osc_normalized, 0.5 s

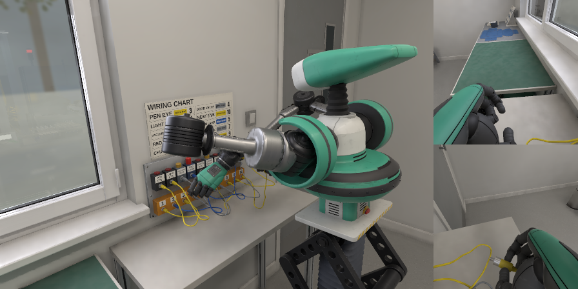R 410 -124 187, 49 -21 -84, -57 -82 -12, 3, tips 18 33 106, 18 58 108, 6 45 63, -10 43 56, -22 42 51. L 354 315 249, 51 14 -85, 27 -96 0, 14, tips 17 -26 106, 18 -68 108, 7 -44 75, -10 -40 66, -22 -39 59. Base. Camera -371 810 666, 74 -61 -27, -65 -76 -5

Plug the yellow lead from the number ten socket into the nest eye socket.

[0.130, 0.263, 0.123, 0.044, -0.031, 0.389, 1.00, 0.000, 0.000, 0.000, 0.000, 0.000, 0.000, 0.000, 0.000, 0.000, 0.000, 0.000, 0.000, 0.000, 0.000, 0.000, 0.000, 0.000, 0.000, 0.000, 0.000, 0.000, 0.71, 0.000, 0.000, 0.000, 0.000, 0.000, 0.000, 0.000, 0.000, 0.000, 0.000, 0.000, 0.000, 0.000, 0.000, 0.000, 0.000, 0.000, 0.000]
